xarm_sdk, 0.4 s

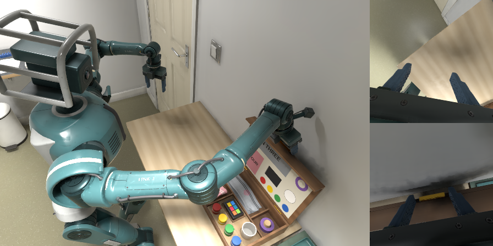R 699 -198 318, 47 8 -88, 17 -99 0, 68. L 346 394 212, 0 0 -100, 76 -65 0, 80. Base. Camera 212 -627 944, 20 69 -70, 96 -27 0
right.set_servo_cartesian([698.7, -197.5, 318.0, -179.9, -28.2, 9.5])
right.set_gripper_position(526)
left.set_servo_cartesian([346.3, 393.7, 212.1, -179.9, 0.0, 49.4])
left.set_gripper_position(618)
base.move(0.0, 0.0, 0.0)

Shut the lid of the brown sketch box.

right.set_servo_cartesian([698.8, -197.5, 317.9, -179.9, -28.2, 9.5])
right.set_gripper_position(363)
left.set_servo_cartesian([346.5, 393.8, 211.9, -179.9, 0.0, 49.4])
base.move(-0.1, 0.1, 0.0)
